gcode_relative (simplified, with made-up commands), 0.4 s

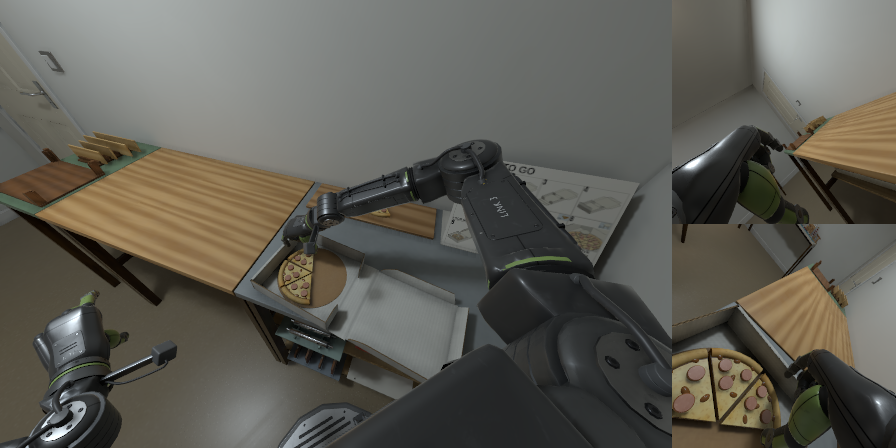R 555 -135 885, 10 -9 -99, 68 73 0, 51, tips 15 1 124, 15 91 125, 6 43 70, -10 41 62, -21 41 56. L 459 279 1002, 68 18 -71, -68 -18 -71, 57, tips 15 2 125, 15 -96 126, 6 -44 74, -10 -40 66, -21 -39 60. Base. Head -26 45. Camera 97 -35 1446, 64 -31 -71, -43 -90 0

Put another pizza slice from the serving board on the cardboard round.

T1 G91 G1 X-0.4 Y-0.6 Z37.1 A0.0 B0.0 C0.0 S49.8
T1 M100 (thumb) 0.0 1.5 0.0
T1 M100 (middle) 0.0 -0.2 2.4
T1 M100 (ring) 0.1 -0.1 1.5
T1 M100 (little) -0.3 -0.1 1.3
T2 G91 G1 X0.0 Y0.0 Z0.0 A0.0 B0.0 C0.0 S56.7
